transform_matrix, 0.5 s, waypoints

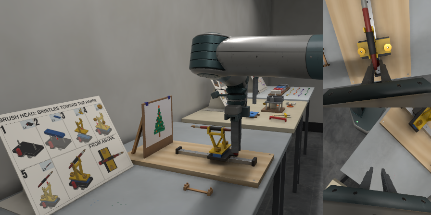R 419 -490 991, 0 0 -100, 94 35 0, 30. L 455 -152 869, -1 1 -100, -21 -98 0, 17. Base. Camera 387 915 1214, 31 -94 -18, -95 -31 -3
right matrix: -0.353 0.935 -0.001 0.419 0.935 0.353 0.002 -0.490 0.002 -0.001 -1.000 0.991; gripper: 0.030
left matrix: 0.977 -0.214 -0.015 0.455 -0.214 -0.977 0.006 -0.152 -0.016 -0.003 -1.000 0.869; gripper: 0.017
base: 0.000 0.000 0.000

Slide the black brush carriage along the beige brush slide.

right matrix: -0.353 0.935 -0.002 0.418 0.935 0.353 0.001 -0.490 0.002 -0.001 -1.000 0.991; gripper: 0.031
left matrix: 0.979 -0.205 -0.003 0.558 -0.205 -0.979 0.001 -0.173 -0.003 -0.001 -1.000 0.869; gripper: 0.000
base: 0.000 0.000 0.001
